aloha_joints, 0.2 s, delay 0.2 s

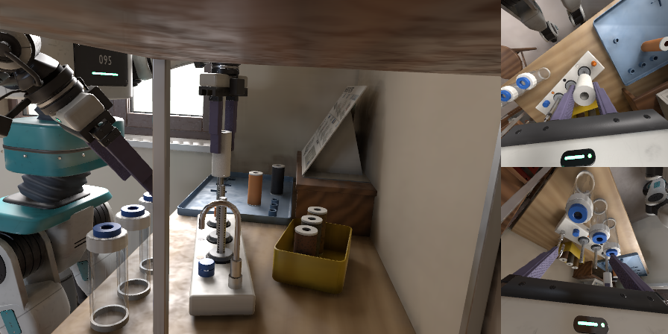R joints 109 97 -105 130 106 -57 -24, 396 -273 219, 39 51 -76, -79 61 0, 128. L joints 107 16 -95 92 -74 89 -123, 439 25 235, 0 0 -100, 30 95 0, 43. Torso joints 380. Base. Camera 707 -806 381, -23 95 -21, 97 24 5
[1.871, 0.286, -1.664, 1.605, -1.287, 1.554, -2.143, 0.34, 1.898, 1.696, -1.829, 2.265, 1.844, -0.993, -0.410, 1.00, 0.380, 0.000, 0.000, 0.000]

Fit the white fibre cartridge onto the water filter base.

[1.861, 0.287, -1.670, 1.610, -1.297, 1.544, -2.141, 0.30, 1.898, 1.696, -1.829, 2.265, 1.844, -0.993, -0.410, 1.00, 0.380, 0.000, 0.000, 0.000]
